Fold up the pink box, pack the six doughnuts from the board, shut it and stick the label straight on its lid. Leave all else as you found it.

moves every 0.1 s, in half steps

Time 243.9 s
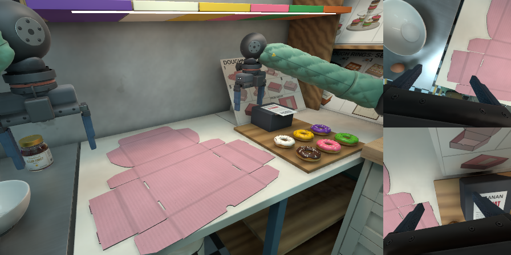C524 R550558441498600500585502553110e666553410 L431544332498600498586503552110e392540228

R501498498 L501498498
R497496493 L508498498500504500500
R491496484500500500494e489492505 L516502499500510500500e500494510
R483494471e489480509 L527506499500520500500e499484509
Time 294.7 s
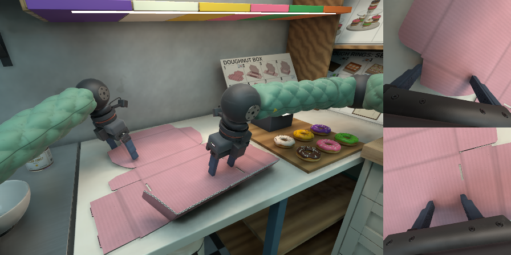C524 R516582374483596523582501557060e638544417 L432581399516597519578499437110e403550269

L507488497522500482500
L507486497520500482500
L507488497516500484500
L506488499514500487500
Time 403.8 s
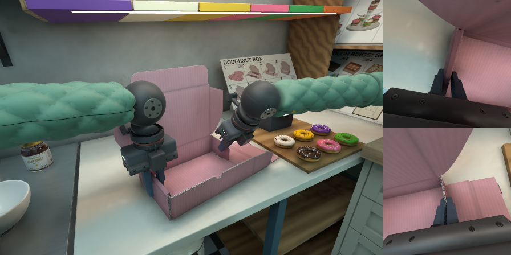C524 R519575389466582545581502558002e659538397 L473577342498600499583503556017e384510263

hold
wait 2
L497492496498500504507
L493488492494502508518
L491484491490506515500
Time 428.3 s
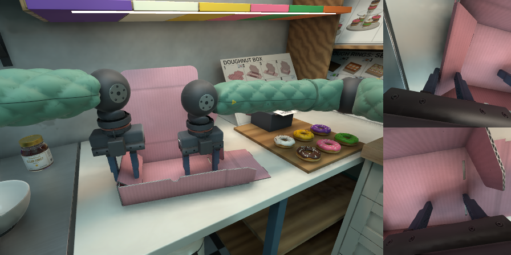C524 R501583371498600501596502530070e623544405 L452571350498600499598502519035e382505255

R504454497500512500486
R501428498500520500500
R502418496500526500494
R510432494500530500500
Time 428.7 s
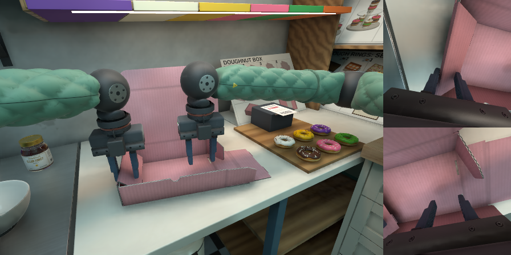C524 R501570371498600501599502517050e622538406 L452571350499600499598501519034e382505255

R518458487500532500495
R524480483500534500500
R524488483500534500494
R524490483500534500500
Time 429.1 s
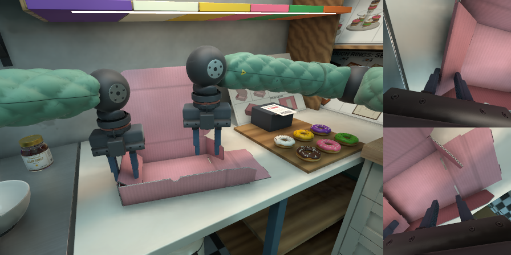C524 R505564369498600502600502492039e625536406 L452571350499600499598501519033e382505255

R522490482500534500495
R522490482500534500500
R522490482500534500495
R525490481500534500500
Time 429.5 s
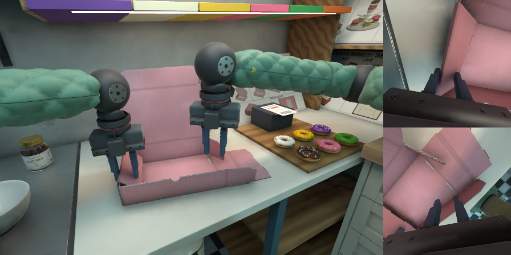C524 R510563366499600502594502467029e628535406 L452571350499600499598501519033e382505255

R524490483500532500494e514494498
R526490484500534500500
R524492483500534500496
R524496483498534499500
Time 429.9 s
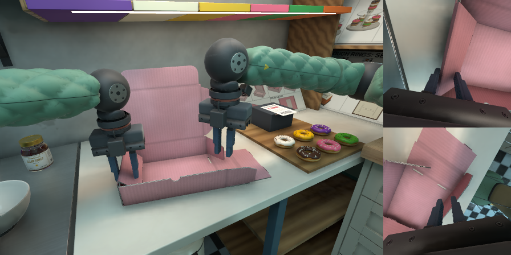C524 R516561363499600502584502445019e632534405 L452571350499600499598501519033e382505255

R500498500500498500496
R490498506
hold
hold
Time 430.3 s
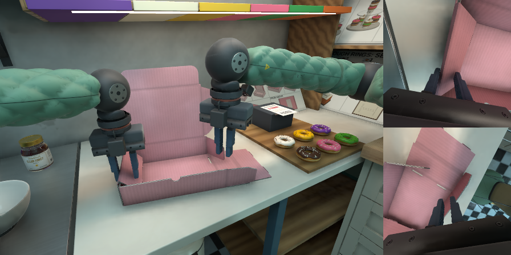C524 R516561363499600502584502446015e632534405 L452571350499600499598501519033e382505255

hold
R507498495500508500500 L499500497502500501504
R512500490500516500496 L498502499501500503497
R518500487500522500500 L496504498
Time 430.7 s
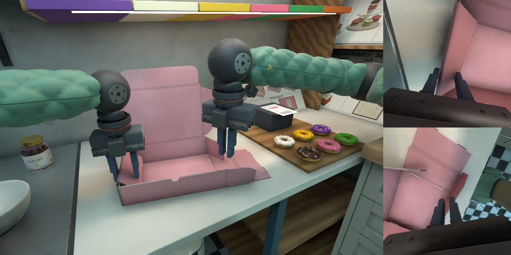C524 R517562362499600502580502440011e633534405 L452572351498600499598502519032e382505255

R522500487500528500500 L498506499499500502490
R527500486500532500500 L496508498
R528502485500534500497 L496510498500500500491
R525502486500534500500 L496510498
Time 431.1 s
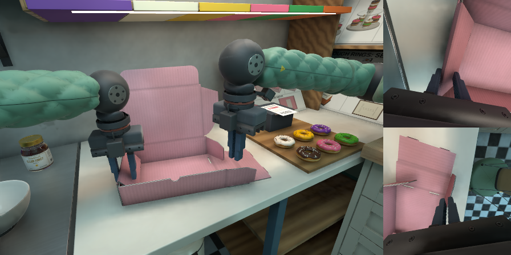C524 R523562360500600502564502423006e637534404 L452572350498600499598502519027e381506255

R525502486500534500500 L496512498
R525500486500532500500 L495514497
R526500484500532500500e521496495 L495514497499500502490
R524500483501532498500 L495514497
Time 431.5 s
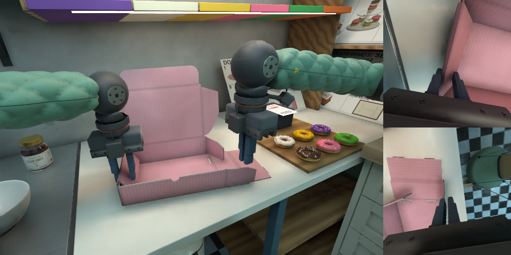C524 R529563357500600503543502410006e642534403 L451572350498600499598502519025e381506255

R523502485501532498494 L495514497
R523510485500532500500 L495516497499500502490
R522518487500530500500 L495516497
R515540492498520499500 L495518497
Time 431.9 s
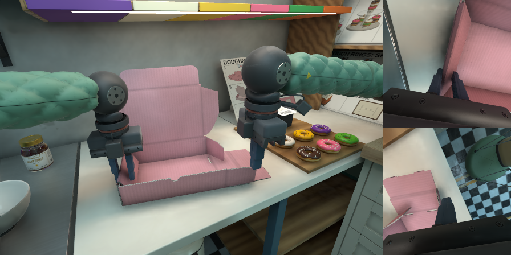C524 R534565354501600503524502403000e646535402 L451572350498600499598502519022e381506254

R505558498498508499500 L495520497499500502490
R499556502500502500500 L495522497
R497540501 L495522497
R498520499 L495522497499500502490
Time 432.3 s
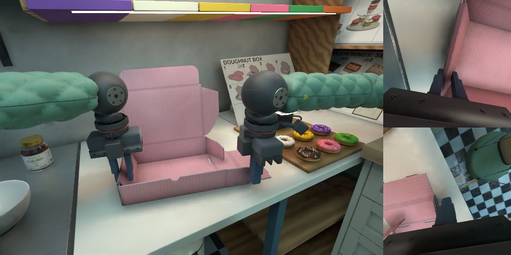C524 R535576355501600502520502402000e649541400 L451573350498600499598502519019e381506254

R499506497
R499498497
L497520496499500502504
hold
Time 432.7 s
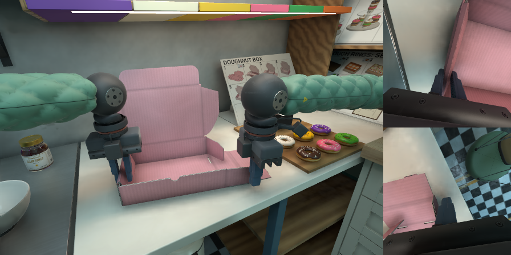C524 R535578355501600502520502402000e649542400 L450573350499600499598501519016e381506254

L499518497501500503504
hold
hold
L503508499500500500514
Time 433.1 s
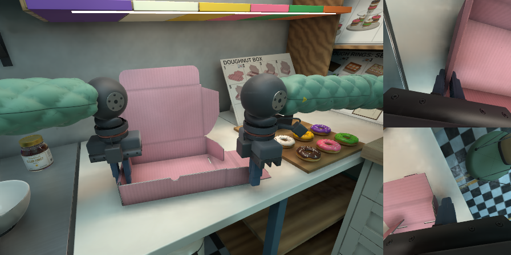C524 R534578355501600502520502402000e649542400 L450575350498600500598502519012e381507254

hold
hold
L502498496
L500498496500500500490
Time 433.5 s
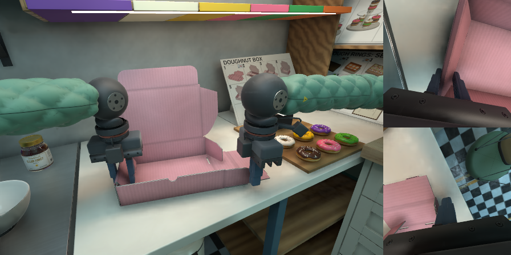C524 R535578355501600502520502402000e649541400 L450575350498600499598502519027e381507254

L499498497500500500490
L501498498500500500490
L501498498500500500490
L501498498499500502490
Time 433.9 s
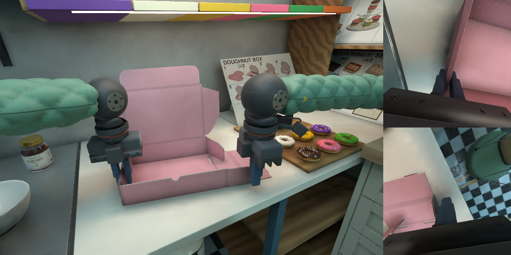C524 R535578355501600502520502402000e649541400 L450575350498600499598502519011e381507254

hold
hold
hold
hold
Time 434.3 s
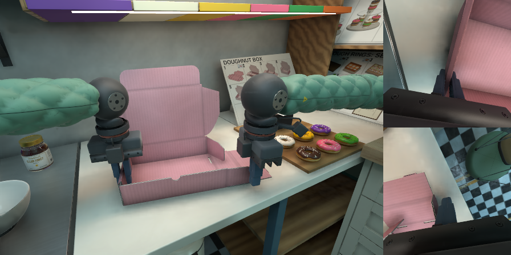C524 R535578355501600502520502402000e649541400 L450575350497600499598503519011e381507255

L499498497500500500505
hold
hold
hold
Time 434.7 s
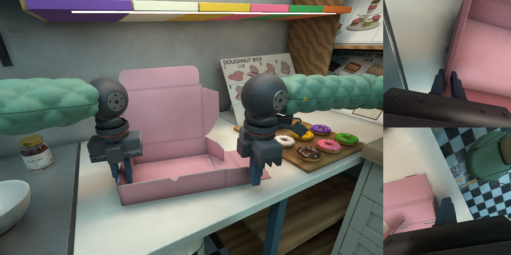C524 R535578355501600502520502402000e649541400 L450575350497600499598503519016e381507254

L501498498500500500495
L501498498500500500492
L499498497500500500492
L499498497500500500495
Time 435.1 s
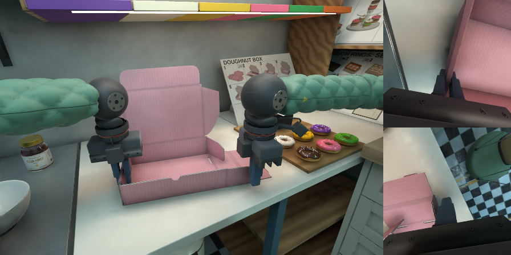C524 R535578355501600502520502402000e649541400 L450575350498600499598503519010e381507254

L499498497500500500495
L501498498500500500495
hold
hold
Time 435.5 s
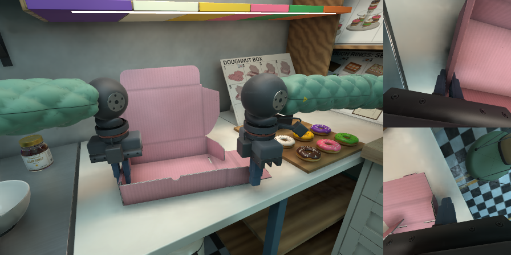C524 R535578355501600502520502402000e649541400 L450575350497600499598503519008e381507254

hold
L501500498
L501502498
L502506496
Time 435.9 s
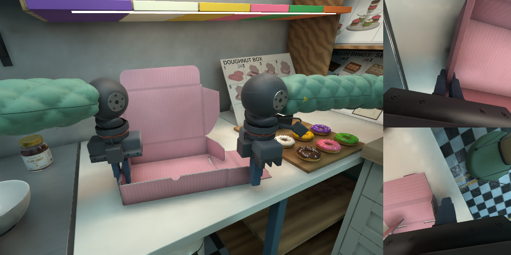C524 R535578354501600502520502402000e649541400 L450575350497600499598503519008e381507255

L502508496
hold
L502510496
hold
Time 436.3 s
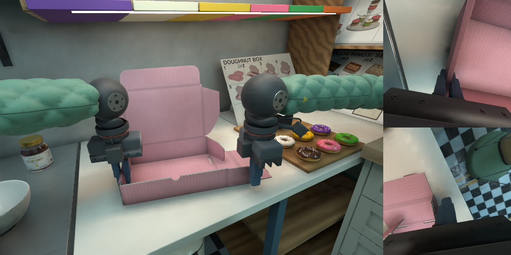C524 R535578354501600502520502402000e649542400 L450576350497600499598503519008e381507255

hold
R496496509
R491492522
R490492538e504492500
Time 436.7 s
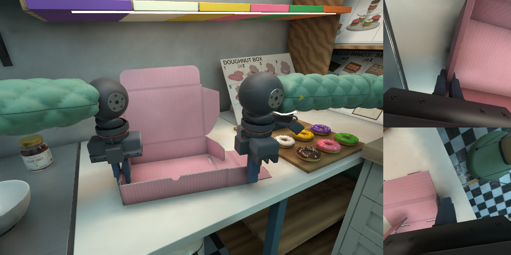C524 R534577357501600502520502402000e649541400 L450576350497600499598503519008e381507255

R489492548
R481492551
R472490547
R463490538
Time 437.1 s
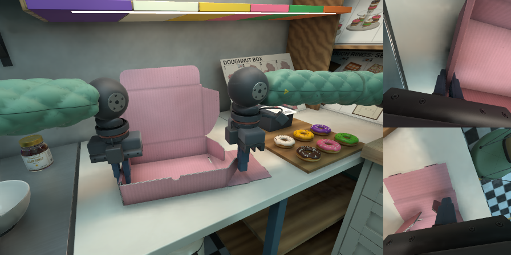C524 R529576368501600502520501402000e649540401 L450576350497600499598503519008e381507255

R455490531
R449492522
R447494512
R444496501
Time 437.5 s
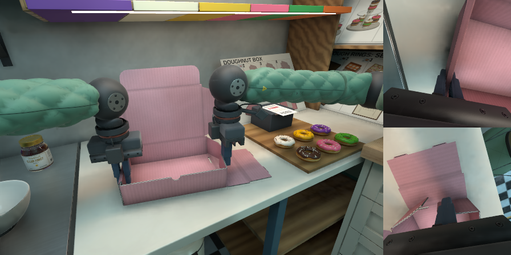C524 R520575372501600502520501402000e639540403 L450576350497600499598503519008e381507255

R444498492
R447500480e437502511
R452500470
R462500463
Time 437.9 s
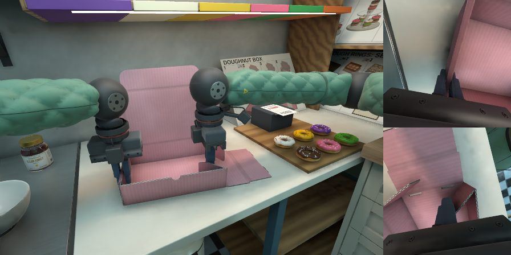C524 R508575368502600502520502402000e627540405 L450576350497600499598503519008e381507255

R471500463
R482502469
R488502474
R496500485
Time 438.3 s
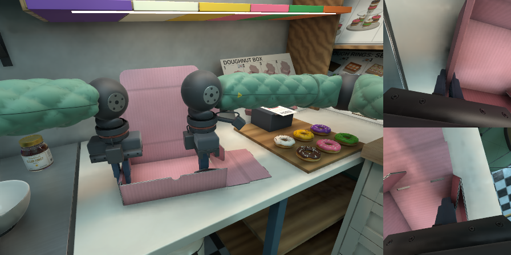C524 R504576362501600502520502402000e619541406 L450576350497600499598503519008e381507255

hold
hold
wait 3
R503498499
hold
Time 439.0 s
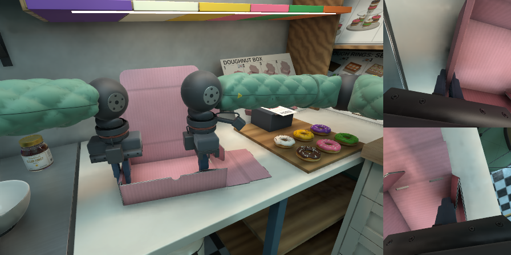C524 R504576362501600502520502402000e619542406 L450576350497600499598503519008e381507255

hold
hold
hold
R505494507
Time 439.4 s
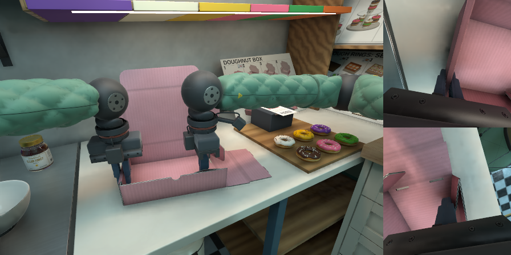C524 R504576362501600502520502402000e619542406 L450576350497600499598503519008e381507255

R511490514
R516482526
R520474532500500500514
R521462526500500500507
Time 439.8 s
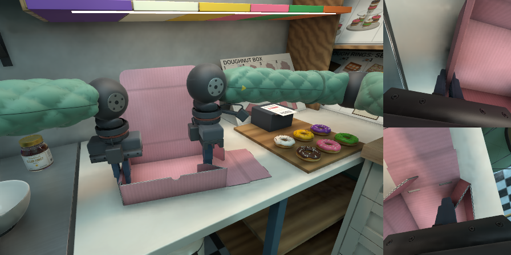C524 R507573368501600502520502402000e624540406 L450576350497600499598503519008e381507254

R519456516500502500524
R517458520500506500500
R520466528500510500540
R524476532500512500540
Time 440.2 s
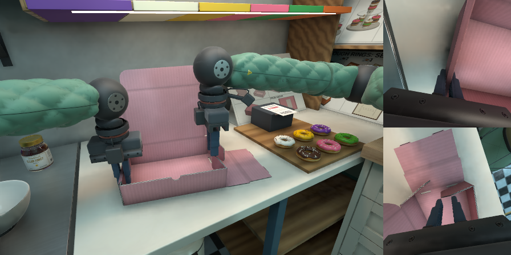C524 R511565372501600502516502401021e629536405 L450576350497600499598503519008e381507255

R526486533500516500540
R523494529500516500500
R517500524500514500507
R512502517501510498500
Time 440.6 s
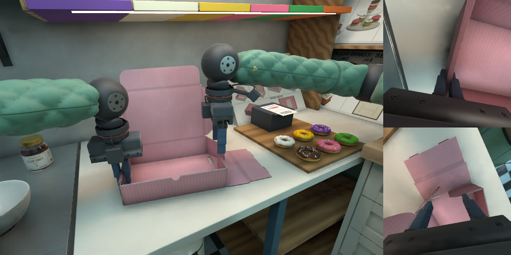C524 R516564379501600501505501400067e636535404 L450576350497600499598503519008e381507254

R509502509501508498500
hold
hold
hold
R500498500
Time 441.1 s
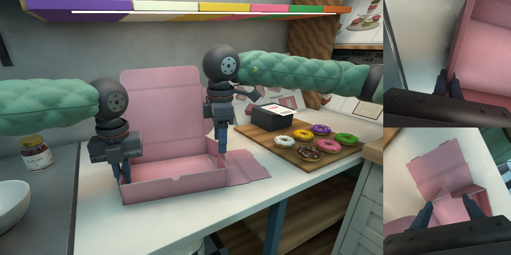C524 R517565380502600502502502400067e637535404 L450576350497600499598503519008e381507254

hold
R499502497500502500500
R497506496
R497508496500502500500
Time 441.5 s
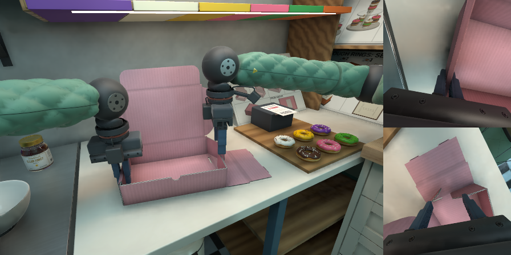C524 R517566380502600502501501400067e637536404 L450576350497600499598503519008e381507254

R499508497
R501506498
R501504498
R499504497502498501496
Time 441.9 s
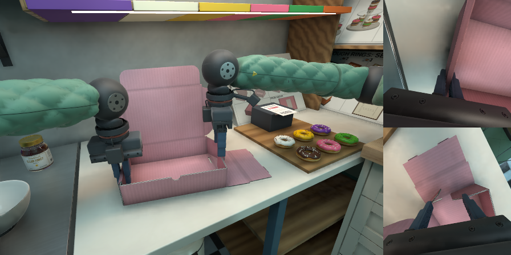C524 R517567380502600502501502400067e637537404 L450576350497600499598503519008e381507254

R497502496502494501500
R496502496500492500492
R493504496500490500500
R490506497500488500496
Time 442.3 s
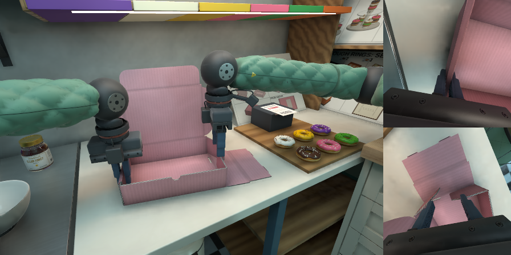C524 R516568380502600502506502400059e636537404 L450576350497600499598503519008e381507255

R491506496500486500500e487502503
R490508497502484501496
R492510498502484501500
R494510499502488501500
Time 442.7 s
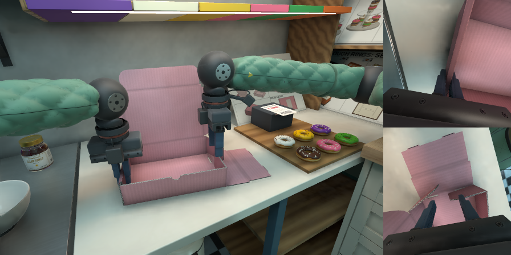C524 R513568379501600501518500402052e634537404 L450576350497600499598503519008e381508255

R497510501503494499500
hold
hold
R502500505505500503504
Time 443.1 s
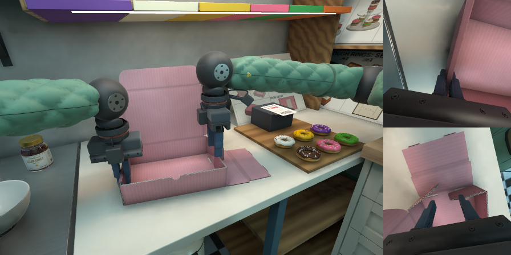C524 R513568379502600500520500402052e633537405 L450576350497600499598503519008e381508255

R505490509
R513488509506508501500
R524490505504514500500
R532492503502516501500
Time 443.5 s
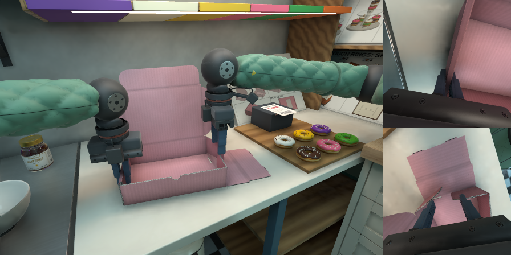C524 R517566381501600503514503401056e637536404 L450576350497600499598503519008e381508254

R532494503500516500500
R531500504500518500500
R525508504500518500504
R515524501500512500500
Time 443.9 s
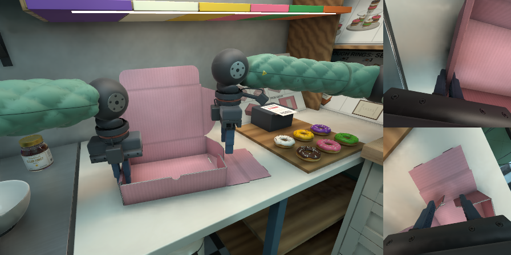C524 R522567382501600503503503400056e643536403 L450576350497600499598503519008e381508254

R504534500
R491528496500494500497
R481512493502488501496
R475502492500484500500
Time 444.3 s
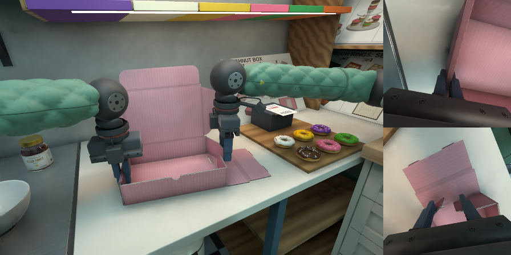C524 R520573382501600503506503400056e643539402 L450576350497600499598503519008e381508254

R475498492501482498500
R475498492500482500500
R475498492500482500500
R474498494500484500500
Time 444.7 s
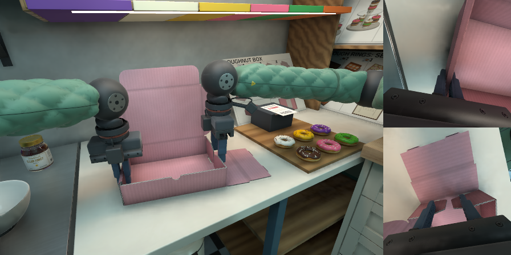C524 R515573381501600503519503402056e637539404 L450576350497600499598503519008e381508255

R472494493502484501500e465496507
R483480494
R497464496500500500505
R507462499500508500500
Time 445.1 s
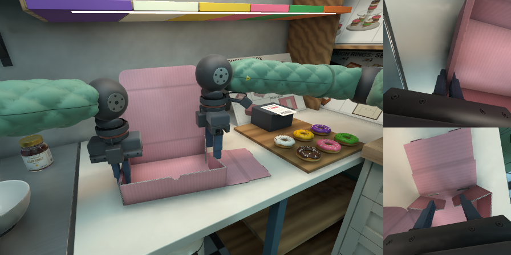C524 R512569380501600503523503403058e633537405 L450576350497600499598503519008e381508254

R511472501500512500500
R511484501500510500500
R509494500500508500500
R504498500
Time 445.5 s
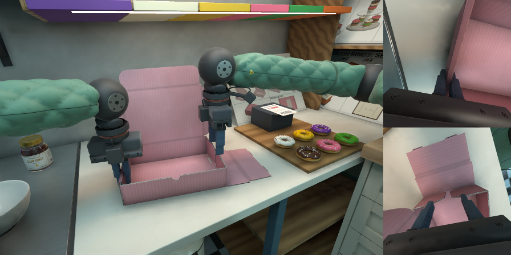C524 R514566380501600503516503401061e635535405 L450576350497600499598503519008e381508254

hold
R501498498
hold
hold
R499500497497494501500
